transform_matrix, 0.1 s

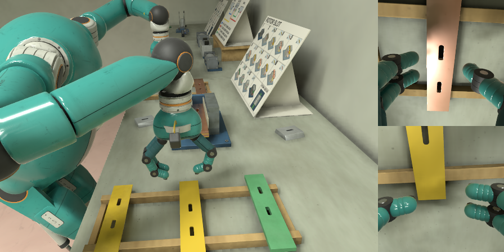R 347 -431 51, 0 0 -100, -99 11 0, 48, tips 0 -33 129, 12 32 130, -12 32 130. L 365 241 65, 0 0 -100, 99 -11 0, 49, tips 0 33 146, 12 -32 147, -12 -32 147. Base. Camera 305 -941 401, 11 90 -43, 99 -15 -5
right matrix: -0.112 -0.994 0.003 0.347 -0.994 0.112 0.003 -0.431 -0.003 -0.003 -1.000 0.051; gripper: 0.048; thumb: 0.000 -0.033 0.129; index: 0.012 0.032 0.130; middle: -0.012 0.032 0.130
left matrix: 0.109 0.994 0.004 0.365 0.994 -0.109 0.003 0.241 0.004 0.004 -1.000 0.065; gripper: 0.049; thumb: 0.000 0.033 0.146; index: 0.012 -0.032 0.147; middle: -0.012 -0.032 0.147
base: 0.000 0.000 0.000

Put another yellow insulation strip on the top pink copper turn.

right matrix: -0.112 -0.994 -0.002 0.316 -0.994 0.112 -0.003 -0.453 0.003 0.002 -1.000 0.048
left matrix: 0.109 0.994 0.003 0.365 0.994 -0.109 0.004 0.241 0.004 0.003 -1.000 0.064; thumb: 0.000 0.034 0.146; middle: -0.012 -0.033 0.147
